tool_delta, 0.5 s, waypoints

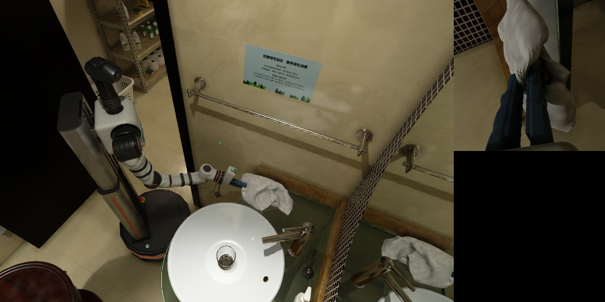R 88 1135 698, 93 30 -23, -29 95 8, 9. Camera 1180, 0 77 64, 100 0 0

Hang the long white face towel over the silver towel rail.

R494430506495505501491
